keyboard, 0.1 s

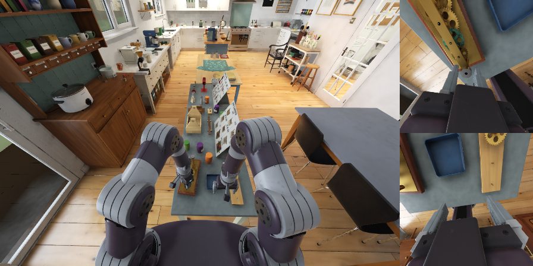R 131 731 300, 0 100 0, 100 0 0, 94. L -82 760 354, -1 100 0, 68 1 -73, 37. Base. Camera 865, 0 70 72, 100 0 0

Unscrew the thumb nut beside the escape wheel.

L> x2
